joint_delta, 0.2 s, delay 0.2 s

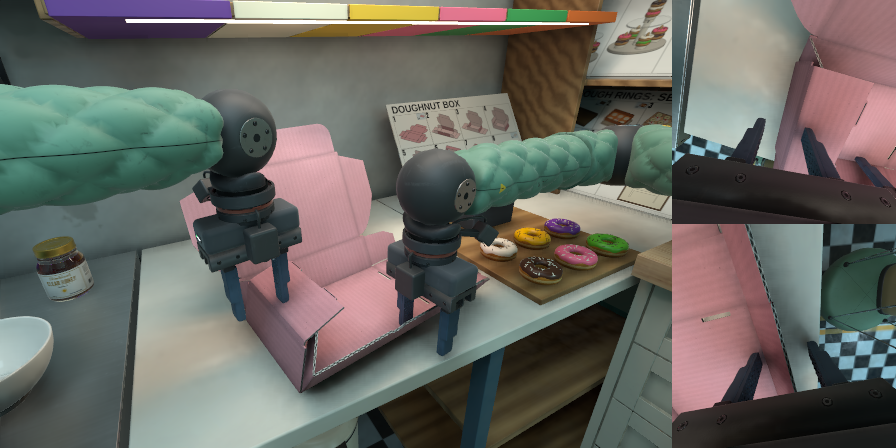R joints 80 37 -84 133 -96 95 3, 519 -40 15, 0 0 -100, -100 -5 0, 60. L joints 103 49 -100 125 97 -85 78, 617 153 88, 0 -1 -100, 5 -100 1, 48. Torso joints 569. Base. Camera 245 259 354, 79 -47 -40, -53 -85 -4

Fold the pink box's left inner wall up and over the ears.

R500501500500500500499501 L499500500499500500500501
